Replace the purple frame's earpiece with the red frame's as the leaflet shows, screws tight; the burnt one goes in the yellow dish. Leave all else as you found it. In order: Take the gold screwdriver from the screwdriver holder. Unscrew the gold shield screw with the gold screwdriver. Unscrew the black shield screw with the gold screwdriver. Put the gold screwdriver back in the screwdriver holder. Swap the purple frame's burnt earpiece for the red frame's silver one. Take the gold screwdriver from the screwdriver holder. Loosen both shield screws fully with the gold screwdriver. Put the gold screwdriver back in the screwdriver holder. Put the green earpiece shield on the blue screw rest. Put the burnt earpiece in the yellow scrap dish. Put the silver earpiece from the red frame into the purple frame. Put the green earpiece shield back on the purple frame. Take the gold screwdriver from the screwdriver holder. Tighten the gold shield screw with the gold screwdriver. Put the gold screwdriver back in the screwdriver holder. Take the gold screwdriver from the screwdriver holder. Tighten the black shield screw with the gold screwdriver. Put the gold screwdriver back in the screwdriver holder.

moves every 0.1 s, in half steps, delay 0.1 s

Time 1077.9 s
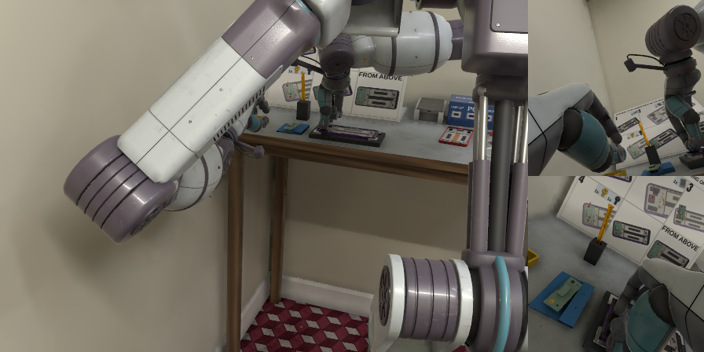C523 R544610602494600502536500593000t524543633i527574635m509554592e651539563 L502598586545536582504591458000t522455654i525429655m509445593e452582425

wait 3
R502500501
R502502501
R502504501
R500506500
hold
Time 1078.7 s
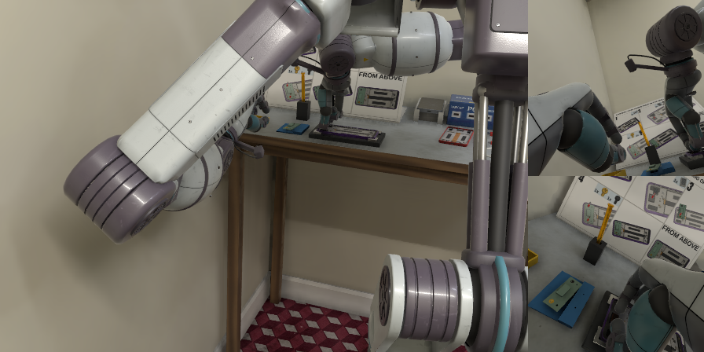C523 R545610602494600502536500593001t524542633i527574635m509554593e652539563 L502598586545536582504591458000t522455654i525429655m509445593e452582425

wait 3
Rt500502500i500499500
Rt500505500i500496500
hold
Rt500499500i500496500
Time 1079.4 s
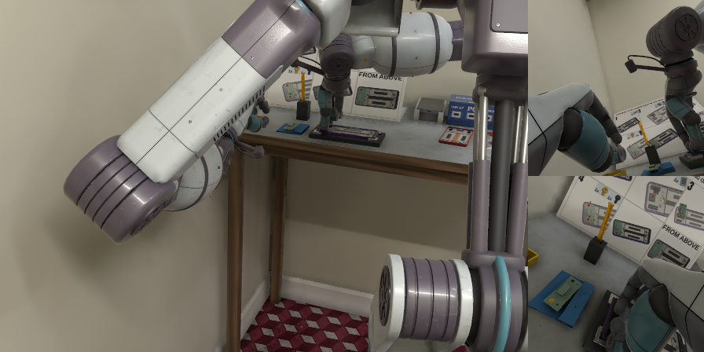C523 R545611602494600502536500593000t524544633i527571635m509554593e652540563 L502598586545536582504591458000t522455654i525429655m509445593e452582425

Ri500496501
Ri500496501
Rt500501500i500501500
Rt500504499i500500499m500500498
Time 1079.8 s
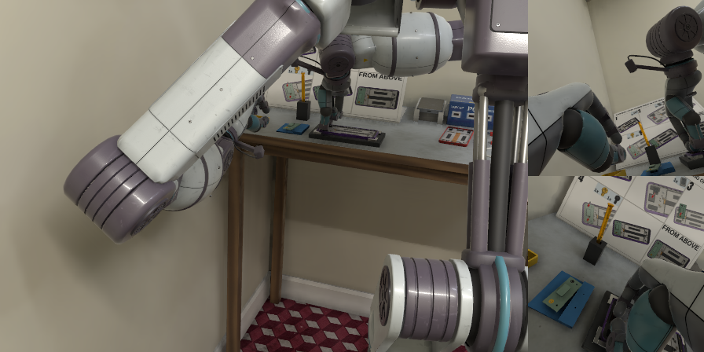C523 R545611602494600502536500593000t524543633i528567635m509554593e652540563 L502598586545536582504591458000t522455654i525429655m509445593e452582425

Ri500500499m500500496
Ri500499500m500500497
Rt501500500i500501500
Rt500497501i499504501m500500502
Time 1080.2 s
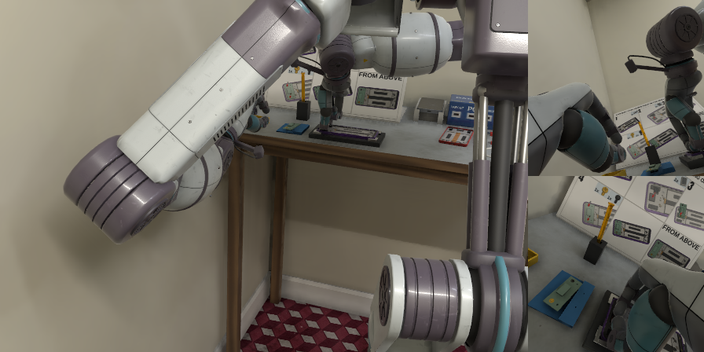C523 R545611602494600502536500593000t524547632i528567634m509554590e652540563 L502598586545536582504591458000t522455654i525429655m509445593e452582425

Rt500496501i499506501m500500503
Ri499506501
Rt500497501i499505501
Ri499504501
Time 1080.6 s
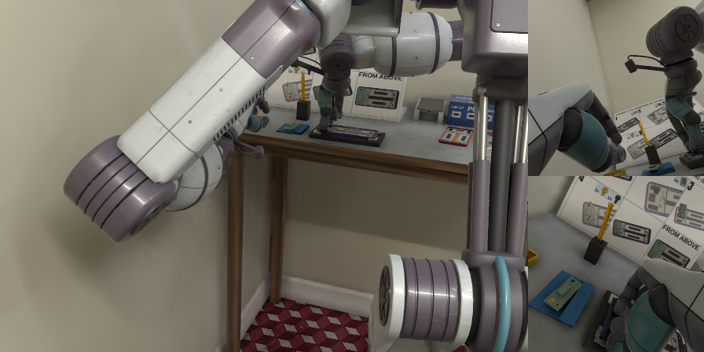C523 R545611602494600502536500593000t524544633i527572635m509554592e652540563 L502598586545536582504591458000t522455654i525429655m509445593e452582425

Rt500499500
hold
R499500502500500497500
R497498500500500493500i500501501
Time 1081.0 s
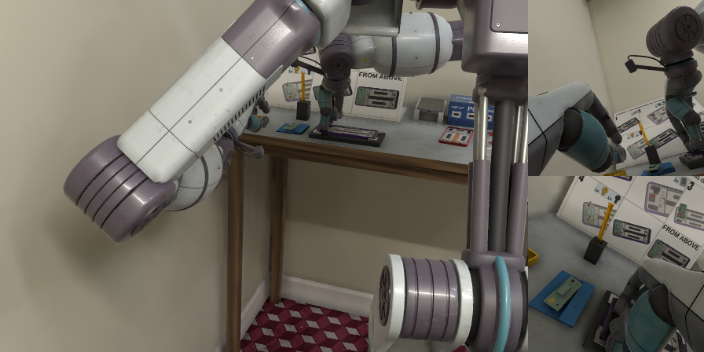C523 R545611602494600502536500593001t524543633i527574635m509554593e652540563 L502598586545536582504591458000t522455654i525429655m509445593e452582425

R497496500499500492500
R497496500499500492500
R500496500i500500501
Ri500499500
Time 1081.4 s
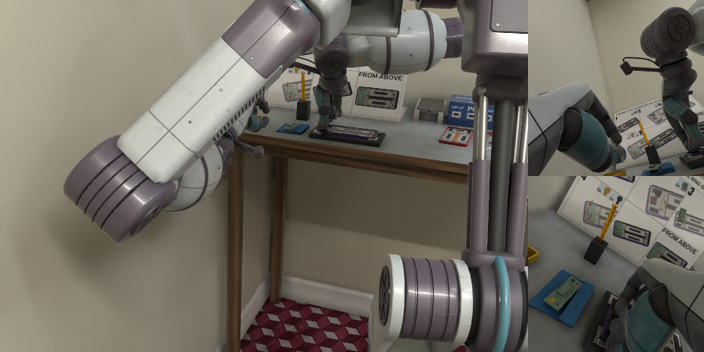C523 R544610602500600502536498593002t524542633i527575636m509554593e648538564 L502598586545536582504591458000t522455654i525429655m509445593e452582425

hold
Ri500499499
Rt500501500
hold
Ri500499500
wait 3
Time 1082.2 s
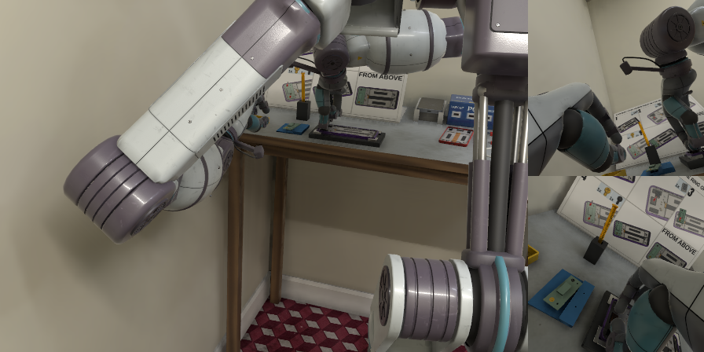C523 R545610602500600502536499593000t524543633i527573636m509554593e648538564 L502598586545536582504591458000t522455654i525429655m509445593e452582425

R500504500
R498506499
R498506499
R500504500
R500506500
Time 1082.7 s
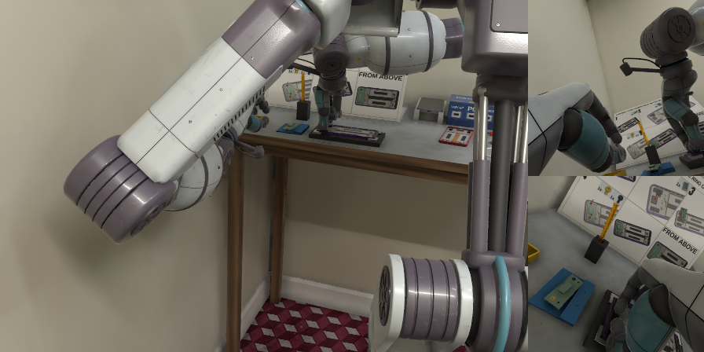C523 R544611602500600502536499593000t524543633i527573636m509554593e648538564 L502598586545536582504591458000t522455654i525429655m509445593e452582425

hold
R500506500
hold
Rt501500501
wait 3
R500508500498500499500
R499508502t501499502
hold
